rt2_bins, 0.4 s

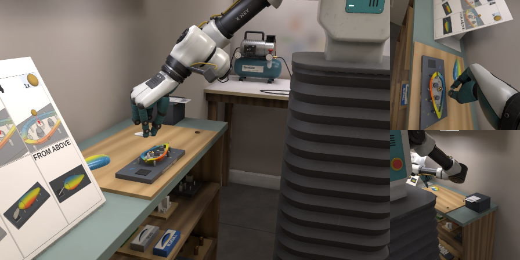R 336 -471 85, -20 -17 -97, 74 -67 -3, 0, tips 16 34 125, 16 52 126, 7 44 66, -10 41 59, -22 41 53. Base. Camera 1162 -167 352, -93 -22 -28, -24 97 3

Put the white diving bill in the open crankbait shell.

0 140 137 127 143 153 197 255 128 128 128 128 128 128 128 128 128 128 128 128 128 128 128 128 128 128
